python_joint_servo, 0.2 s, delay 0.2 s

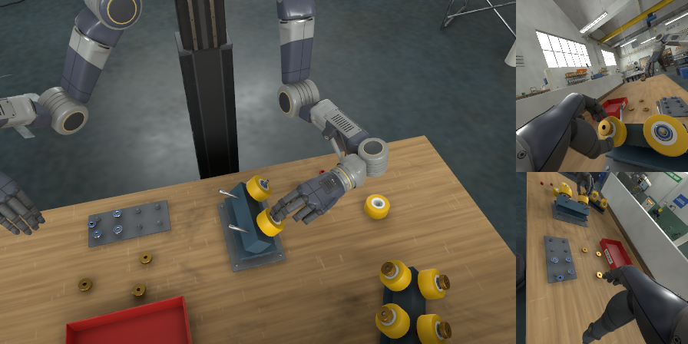R joints 70 44 -19 76 56 -114 -74, 389 -491 153, 0 1 -100, 71 70 0, 96, tips 15 -12 123, 21 106 124, 4 106 125, -13 107 122, -28 104 102. L joints 0 26 15 70 72 -88 -64, 524 61 128, 0 -71 -71, -50 62 -61, 38, tips 15 -20 124, 24 -73 126, 7 -73 125, -10 -40 66, -21 -39 60. Torso joints 665. Base. Camera 1010 -122 870, -63 16 -76, 25 97 0
right.servo_j([1.213, 0.763, -0.337, 1.333, 0.978, -1.982, -1.299])
right.gripper.move(0.096)
right.move_thumb(0.015, -0.012, 0.123)
right.move_index(0.021, 0.106, 0.124)
right.move_middle(0.004, 0.106, 0.125)
right.move_ring(-0.013, 0.107, 0.122)
right.move_little(-0.028, 0.104, 0.102)
left.servo_j([0.007, 0.446, 0.262, 1.222, 1.258, -1.535, -1.113])
left.gripper.move(0.038)
left.move_thumb(0.015, -0.020, 0.124)
left.move_index(0.024, -0.073, 0.126)
left.move_middle(0.007, -0.073, 0.125)
left.move_ring(-0.010, -0.040, 0.066)
left.move_little(-0.021, -0.039, 0.060)
torso.move(0.665)
base.move(0.000, 0.000, 0.000)

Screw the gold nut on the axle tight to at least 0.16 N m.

right.servo_j([1.212, 0.763, -0.337, 1.332, 0.978, -1.981, -1.299])
left.servo_j([-0.114, 0.271, 0.256, 1.582, 0.894, -1.238, -0.223])
left.move_little(-0.021, -0.039, 0.059)
